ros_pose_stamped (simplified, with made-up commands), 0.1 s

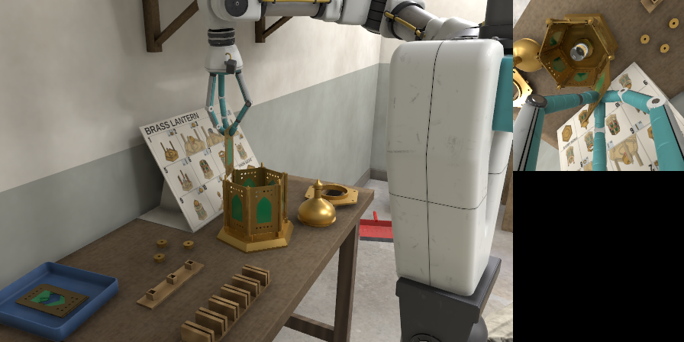R 572 -220 268, 5 -11 -99, 91 41 0, 0, tips 0 -5 199, 4 4 199, -3 4 199. Base. Camera -82 499 511, 59 -74 -33, -79 -62 -1
pose: {position: {x: 0.5722, y: -0.2203, z: 0.2675}, orientation: {x: 0.542, y: 0.838, z: -0.034, w: 0.051}}
gripper: {position: 0.0000}
thumb: {thumb_x: 0.0000, thumb_y: -0.0052, thumb_z: 0.1987}
index: {index_x: 0.0043, index_y: 0.0040, index_z: 0.1986}
middle: {middle_x: -0.0032, middle_y: 0.0040, middle_z: 0.1990}
base: {forward: 0.0000, left: 0.0000, turn_left: 0.000}

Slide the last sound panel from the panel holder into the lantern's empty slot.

pose: {position: {x: 0.5721, y: -0.2199, z: 0.2612}, orientation: {x: 0.542, y: 0.838, z: -0.034, w: 0.051}}
gripper: {position: 0.0282}
thumb: {thumb_x: 0.0000, thumb_y: 0.0155, thumb_z: 0.1903}
index: {index_x: -0.0191, index_y: -0.0113, index_z: 0.1863}
middle: {middle_x: 0.0202, middle_y: -0.0118, middle_z: 0.1861}
base: {forward: 0.0001, left: -0.0001, turn_left: 0.000}
